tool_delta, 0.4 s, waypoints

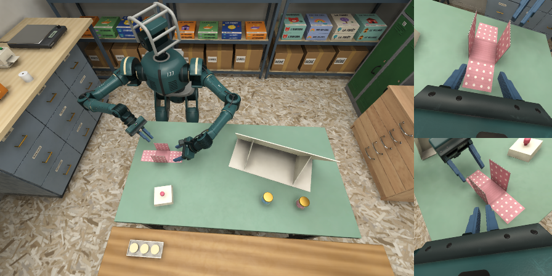R -340 871 563, 63 66 -40, -54 1 -84, 13. L -188 910 489, -76 65 4, 5 0 100, 72. Base. Camera 1805, -2 84 54, 100 3 0

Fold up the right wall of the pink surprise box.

R470558481524502478504 L559529485499500500456 B500500500
